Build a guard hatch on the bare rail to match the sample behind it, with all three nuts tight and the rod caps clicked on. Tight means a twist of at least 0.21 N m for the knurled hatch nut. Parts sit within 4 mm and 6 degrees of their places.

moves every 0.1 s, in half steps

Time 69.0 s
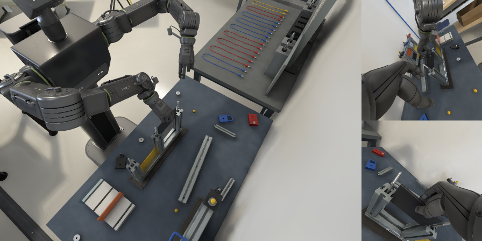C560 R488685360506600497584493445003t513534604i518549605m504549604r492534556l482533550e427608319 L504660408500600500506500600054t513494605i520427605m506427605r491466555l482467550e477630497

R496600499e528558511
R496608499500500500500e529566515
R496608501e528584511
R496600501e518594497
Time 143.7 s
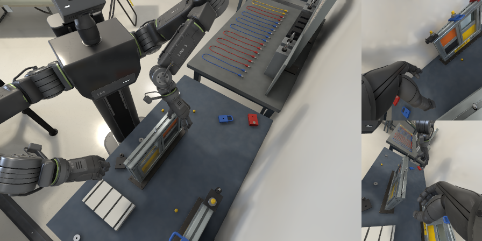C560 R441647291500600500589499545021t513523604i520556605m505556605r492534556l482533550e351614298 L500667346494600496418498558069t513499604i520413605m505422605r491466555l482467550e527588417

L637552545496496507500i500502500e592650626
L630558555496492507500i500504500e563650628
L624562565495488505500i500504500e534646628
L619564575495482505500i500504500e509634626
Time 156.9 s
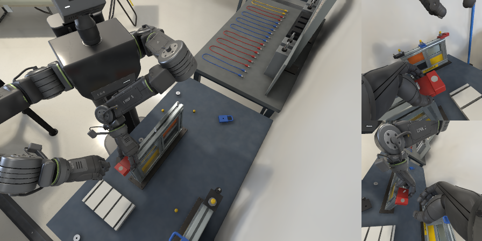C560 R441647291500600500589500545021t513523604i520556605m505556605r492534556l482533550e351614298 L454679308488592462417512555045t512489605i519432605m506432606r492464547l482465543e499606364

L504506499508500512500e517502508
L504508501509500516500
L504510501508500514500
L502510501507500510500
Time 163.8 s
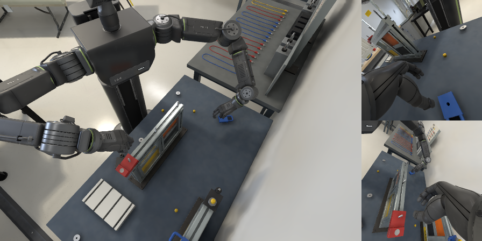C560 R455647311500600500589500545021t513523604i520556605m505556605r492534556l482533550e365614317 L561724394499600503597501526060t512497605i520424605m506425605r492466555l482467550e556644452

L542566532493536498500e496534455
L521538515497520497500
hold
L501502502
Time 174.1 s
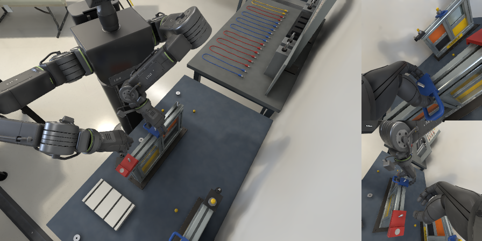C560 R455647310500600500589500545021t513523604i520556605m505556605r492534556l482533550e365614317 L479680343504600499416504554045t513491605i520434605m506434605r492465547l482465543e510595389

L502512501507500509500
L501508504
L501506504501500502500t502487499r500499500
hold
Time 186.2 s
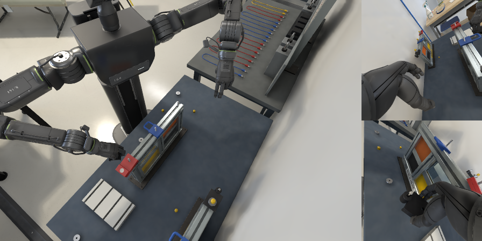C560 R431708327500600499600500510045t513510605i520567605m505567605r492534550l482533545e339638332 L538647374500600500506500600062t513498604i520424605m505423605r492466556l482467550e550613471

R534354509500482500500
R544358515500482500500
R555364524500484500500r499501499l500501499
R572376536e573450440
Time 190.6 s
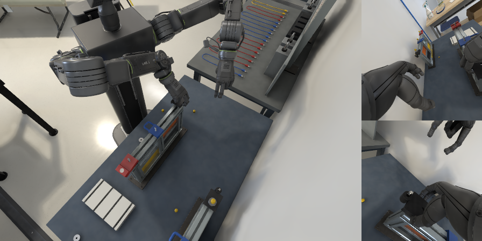C560 R501674378499600500584500445045t513510605i520567605m505567605r491536547l482535543e441595337 L538647374500600500506500600062t513498604i520424605m505423605r492466556l482467550e550613471

hold
hold
R494508502496500495500
R492518502495500489500e512518499
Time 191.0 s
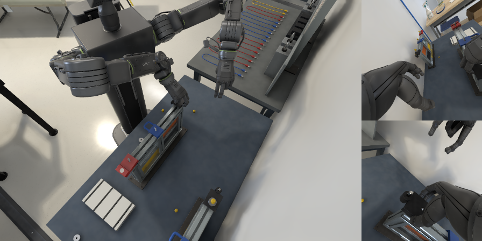C560 R501675378501600499584498445045t513510605i520567605m505567605r491536547l482535543e442596337 L538647374500600500506500600062t513498604i520424605m505423605r492466556l482467550e550613471

R490524503491500484500e518528497
R493522504489500482500e522532496
R493518504e517530495
R495512504e512528490
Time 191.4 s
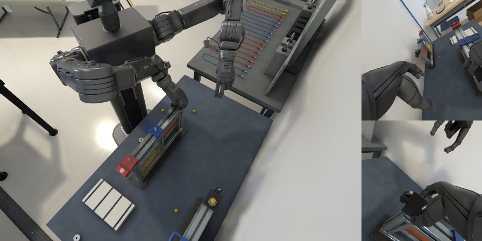C560 R501679379510599494583488445045t513510605i520567605m505568605r491536547l482535543e445600336 L538647374500600500506500600062t513498604i520424605m505423605r492466556l482467550e550613471

R496506501499500498500e504526486
R498504499e503522487
R499506498504500505500e500514492
R501508498508500512500e496502495
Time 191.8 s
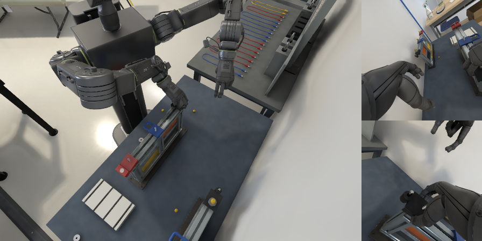C560 R501680379508600495583490445045t513510604i520567605m505568605r491536547l482535543e445604334 L538647375500600500506500600062t513498604i520424605m505423605r492466556l482467550e550613471

R501510498511500516500e495500495
R501512498510500514500
R498510501507500509500
R498508501
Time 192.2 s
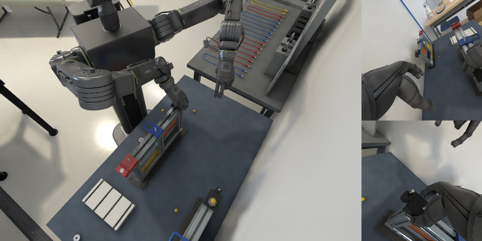C560 R501681378500600500584500445045t513510604i520567605m505568605r491536547l482535543e444604334 L538647374500600500506500600062t513498604i520424605m505423605r492466556l482467550e550613471

hold
R498502501
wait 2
Rt501507500i499497500m500497500
Rt500499500i500499500m500499500
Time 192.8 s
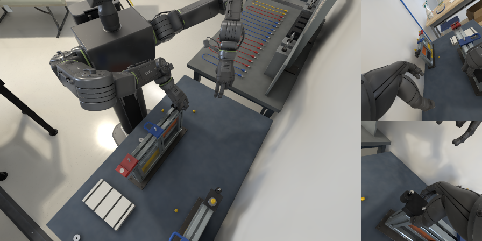C560 R501682378500600500584500445046t513509605i520567605m505567605r491536547l482535543e445605333 L538647374500600500506500600062t513498604i520424605m505423605r492466556l482467550e550613471

Ri500501500m500501500
Rt500499500i500502500m500502500
Rt500499500i500503500m500503500
Rt500498500i500503500m500503500
Rt500494500i500507500m500506500r500499503l500500501
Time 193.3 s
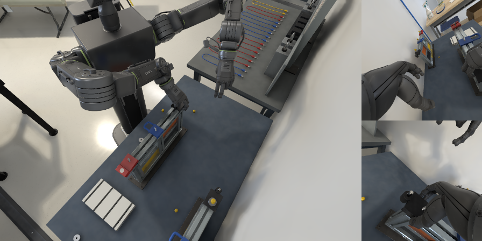C560 R501682378500600500584500445050t513507605i520570605m505570605r491536547l482535543e445604333 L538647374500600500506500600062t513498604i520424605m505423605r492466556l482467550e550613471

Rt500496500l500498505
Rm500504500r500498506l500499504
Rr500500504l500499502
R496488501t499500500l501499502e495484504 L503502510500494500500
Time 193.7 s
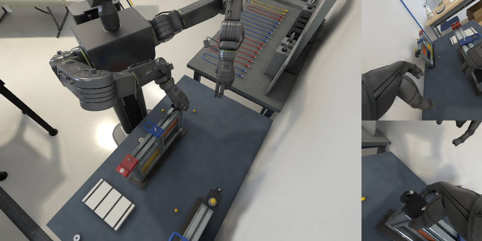C560 R501682378500600500584500445060t513503605i520576605m505575605r491535551l482534547e445604333 L538647374500600500506500600062t513498604i520424605m505423605r492466556l482467550e550613471

R496466501500498500500r500500502l501499502e486466508 L514510527500486500500
R491446505501484502500e468458498 L532520555500472500500
R482434511501460504500 L551532585500458500500
R476440517501438504500r500500501l500500501 L564540602500448500500
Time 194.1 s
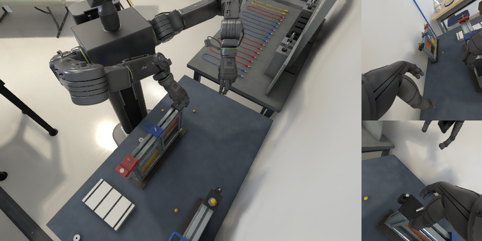C560 R500674379499600500589501454060t512503605i520576605m505575605r492535554l482533549e440598333 L544651383500600499491501600062t513498604i520424605m505423605r492466556l482467550e549621479

R472454518501426504500l500500501 L568546610502444499500
R470474519502422506500 L564542601502448499500
R468488519502420506500r500499501e455512465 L550534582502458499500e463570552
R467500522502420506500e464518469 L532522553502472499500
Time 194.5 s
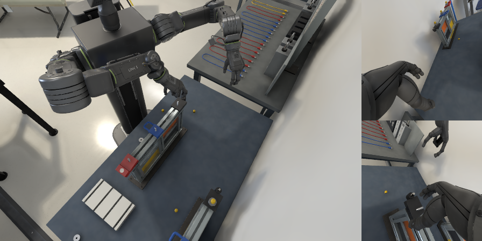C560 R495668383496600500600504499060t512503605i520576605m505575605r492534555l482532550e430598326 L556658401499600499461501592062t513498604i520424605m505423605r492467556l482467550e542640493

R465510522501420504500e473524472 L516510529
R461526525501420504500e484534473
R460540526499420502500
R459562532499422502500
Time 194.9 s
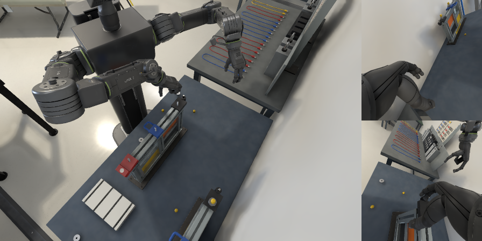C560 R489672387494600496588507547060t512503605i520576605m505575605r492534555l482532550e426603321 L558660404500600499455500589062t513498604i520424605m505423605r492467556l482467550e540642495

R459588540501426502500
R468608555502436499500
R480618570504450499500
R497614584503466497500
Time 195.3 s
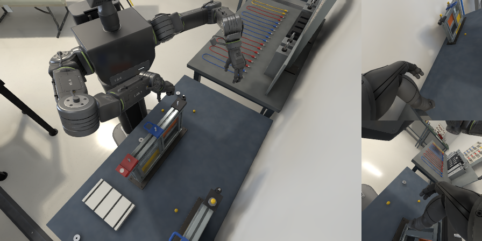C560 R483690396496600495562507579060t512503605i520576605m505575605r492534555l482532550e435617321 L558660404500600500455500589062t513498604i520424605m505423605r492467556l482467550e540642495

R511606599503478497500
R524596608503488497500e585630557 Le500500500
R534588615505494496500e566664565
R541580617e541690574
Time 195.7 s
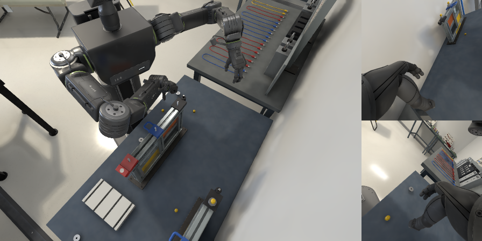C560 R487708415497600497552504585060t512503605i520576605m505575605r492534555l482532550e450640330 L558660404500600500455500589062t513498604i520424605m505423605r492467556l482467550e540642495

R543578617505502495500e522694592
R544578612503504495500e505680605
R544582604503506495500e491660615
R536578583503506495500e479628603
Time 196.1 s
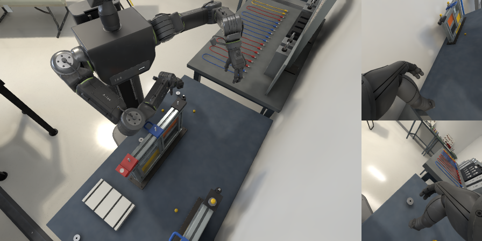C560 R496723435498600499553502585060t512503605i520576605m505575605r492534555l482533550e453672348 L558660404500600500455500589062t513498604i520424605m505423605r492467556l482467550e540642495

R522570556e473594580
R511550530501504498500e475560551
R503528512
hold
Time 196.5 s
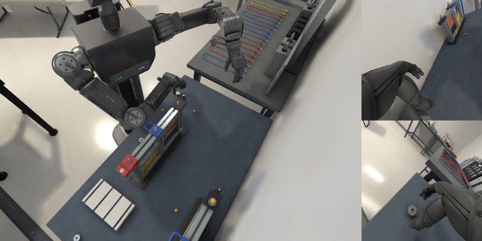C560 R499733443499600500555500584060t512503605i520576605m505575605r492534555l482533550e449685359 L558660404500600500455500589062t513498604i520424605m505423605r492467556l482467550e540642495

hold
hold
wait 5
L496498499
hold
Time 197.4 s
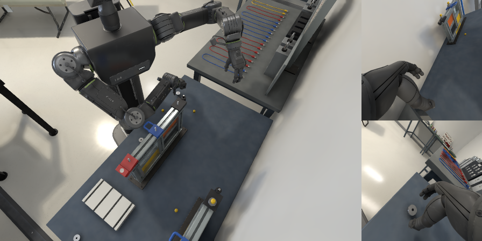C560 R499733443500600500555500583060t512503605i520576605m505575605r492534555l482533550e449685359 L558660404500600500455500589062t513498604i520424605m505423605r492467556l482467550e540642495

hold
hold
R498514501t500502500i500497500m500497500e488516510
R498528501t500507500i500495500m500495500e478530517
R496540501t500509500i500495500m500495500
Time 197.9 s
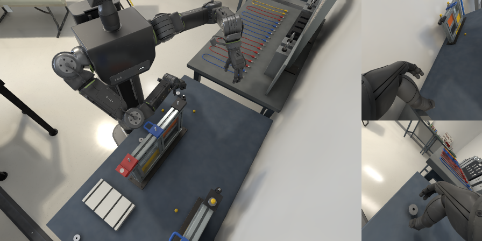C560 R499736443500600500555500583056t512505605i520573605m505573605r492534555l482533550e447687361 L558660404500600500455500589062t513498604i520424605m505423605r492467556l482467550e540642495

R496542501499500498500t500504500i500495500m500495500e493514510
R498530501t500503500i500495500m500495500e501502504
Ri500498500m500499500
Rt501507499i499497500m500497499r500500499l500501499
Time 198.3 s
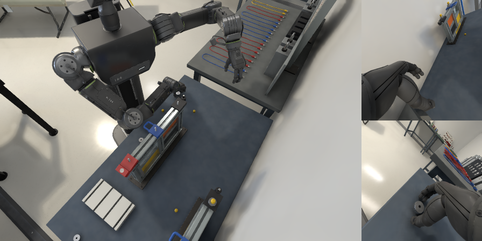C560 R499741443500600500555500584045t512510605i520568605m505568605r492534555l482533550e446689362 L558660404500600500455500589062t513498604i520424605m505423605r492467556l482467550e540642495

Rt500499500i500499500m500499500r500501500l500500501
Rt500503500i500497500m500496500r500500499l501500500
Rm500498500r500500501
Rt500508500i500492500m500493500
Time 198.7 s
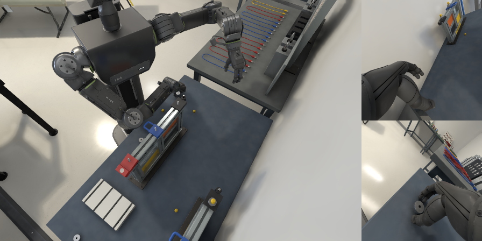C560 R499741443500600500555500584040t513513605i520566605m505565605r492534555l482533550e446689362 L558660404500600500455500589062t513498604i520424605m505423605r492467556l482467550e540642495

Rt500511500i500488500m500489500
Rt500501500i500498500m500498500
Rt500506498i500497499m500497499r500500498l500500499
Rt500500499i500499500m500497500r500500499l500500501
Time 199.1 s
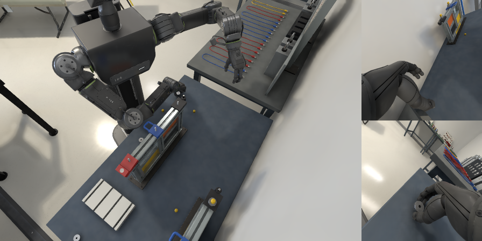C560 R499741443500600500555500583027t513519605i520559605m505559605r492534556l483533549e446689362 L558660404500600500455500589062t513498604i520424605m505423605r492467556l482467550e540642495

Rt500503500i500497500m500498500
Rt501506499i499495499m500497499r500500499l500500499
R496496499t501508499i499496499r500500497
R495484495e494506500
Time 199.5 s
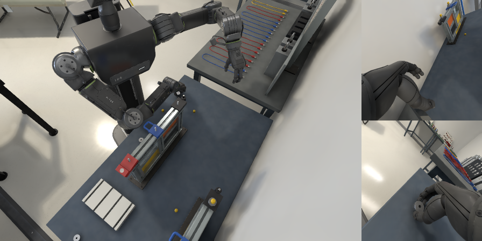C560 R499741443500600500555500584023t513521604i520557605m505556604r492534554l482533549e446689362 L558660404500600500455500589062t513498604i520424605m505423605r492467556l482467550e540642495

R490468488500502500500m500498500l501500498e480514495
R476458465500504500500r500500498e453530482
R461452436500508500500r500500498l501500498e433534463
R449444408500508500500 L496498499
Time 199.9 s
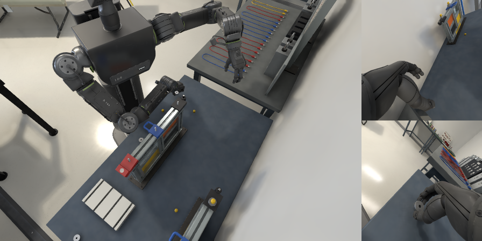C560 R496735437500600500557500582023t513522604i520557605m505557605r492534551l483533547e439693358 L558660404500600500455500589062t513498604i520424605m505423605r492467556l482467550e540642495

R442432392498508501500
R446416390i500496499r500501498l500501498
R452402395e466450402
R463388405500498500500e486418398
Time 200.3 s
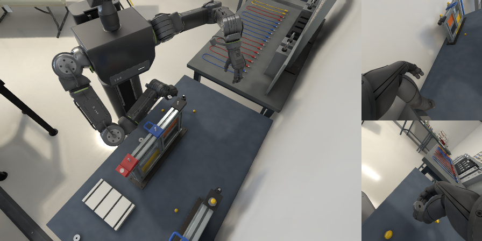C560 R487720418501600500560499580023t513522604i520557605m505557605r492534549l482534545e428690341 L558660404500600500455500589062t513498604i520424605m505423605r492467556l482467550e540642495

R471380411500494500500e499390394
R481374416499492502500e506376405
R488372420499492502500e503378420
R499368421499492502500e498380434
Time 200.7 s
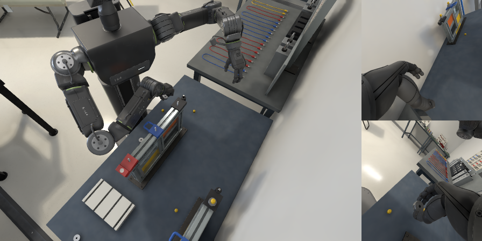C560 R483699402501600500557500582023t513522604i520557605m505557605r492534549l482534544e428670324 L558660404500600500455500589062t513498604i520424605m505423605r492467556l482467550e540642495

R511370422501492502500e494370443
R528374422e497382459
R544382421501496502500e501388473
R559400423e506408486
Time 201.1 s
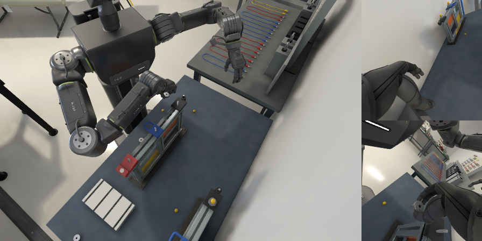C560 R487676388500600500554500584023t513522604i520557605m505557605r492534549l482534544e427649315 L558660404500600500455500589062t513498604i520424605m505423605r492467556l482467550e540642495

R567422429500500500500e513430496
R558458446500502500500
R542490463
R522504481499502498500
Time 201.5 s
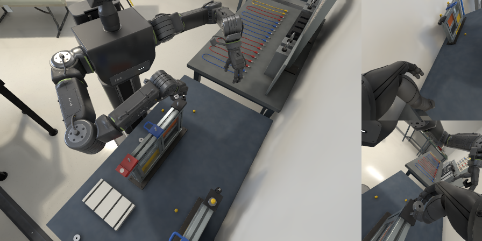C560 R498667378499600500554500584023t513522604i520557605m505557605r492534549l482534544e429641315 L558660404500600500455500589062t513498604i520424605m505423605r492467556l482467550e540642495

R507504494499502498500
hold
hold
hold
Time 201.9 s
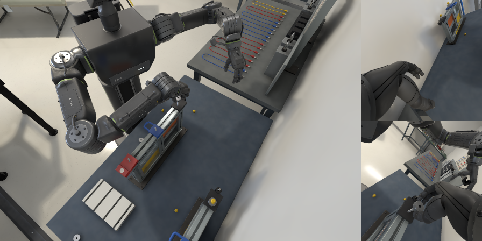C560 R500668377500600500555500584023t513522604i520557605m505557605r492534549l482534544e429641315 L558660404500600500455500589062t513498604i520424605m505423605r492467556l482467550e540642495

hold
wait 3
R498506501499500498500
R498512501497500497500
R498514501
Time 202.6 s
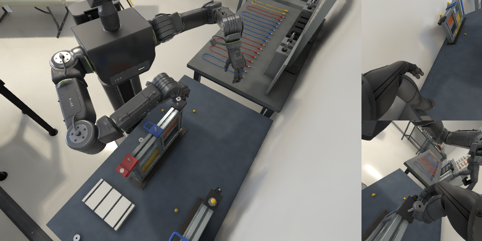C560 R500669377501600499555500584023t513522604i520557605m505557605r492534549l482534544e429642315 L558660404500600500455500589062t513498604i520424605m505423605r492467556l482467550e540642495

R496512501
R496510501
R496510501
hold
